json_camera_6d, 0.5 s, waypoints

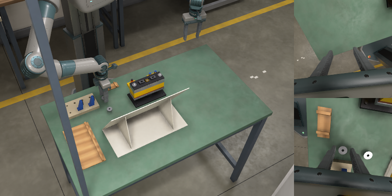R -243 -7 1928, -2 64 77, 48 68 -56, 48. L 263 -364 2030, -2 64 77, -96 21 -20, 68. Base. Camera 1506, 2 -64 -77
{"right": {"position": [-0.243, -0.007, 1.928], "rotation": [0.877, -0.357, 0.321, 0.479, 0.678, -0.557], "gripper": 0.048}, "left": {"position": [0.263, -0.364, 2.030], "rotation": [0.291, 0.737, -0.610, -0.957, 0.209, -0.203], "gripper": 0.068}, "base": [0.000, 0.000, 0.000]}

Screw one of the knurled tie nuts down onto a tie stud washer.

{"right": {"position": [-0.243, -0.002, 1.934], "rotation": [0.877, -0.357, 0.321, 0.480, 0.677, -0.558], "gripper": 0.008}, "left": {"position": [0.263, -0.364, 2.030], "rotation": [0.290, 0.737, -0.610, -0.957, 0.208, -0.204], "gripper": 0.068}, "base": [0.000, 0.000, 0.000]}
